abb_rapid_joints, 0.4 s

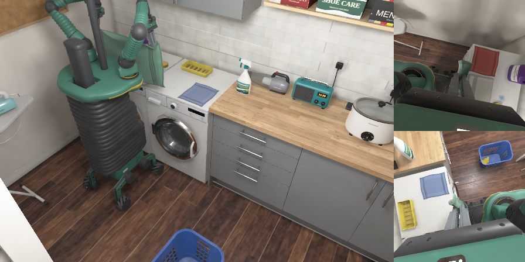R joints 110 42 143 123 -36 103 -52, 261 -260 1298, 0 -26 -97, -100 0 0, 6. L joints 103 49 141 123 -39 107 -48, 262 281 1293, 0 25 -97, 100 0 0, 7. Torso joints 752. Base. Camera -1198 -1535 2205, 64 40 -66, 54 -84 1
T_ROB_R: MoveAbsJ [110.4,42.4,143.3,122.5,-35.6,102.7,-52.5], vmax, fine, tool0;
T_ROB_R: g_MoveTo 6.1;
T_ROB_L: MoveAbsJ [102.8,48.6,140.7,123.0,-39.5,107.2,-47.7], vmax, fine, tool0;
T_ROB_L: g_MoveTo 7.3;
Set_torso [751.6];
Set_base [0.0,0.0,0.0];

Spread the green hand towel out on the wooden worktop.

T_ROB_R: MoveAbsJ [110.7,43.4,142.8,122.8,-36.4,102.9,-53.3], vmax, fine, tool0;
T_ROB_R: g_MoveTo 5.7;
T_ROB_L: MoveAbsJ [102.4,47.5,141.1,122.9,-38.8,107.0,-46.9], vmax, fine, tool0;
T_ROB_L: g_MoveTo 8.1;
Set_base [4.2,-55.8,0.0];
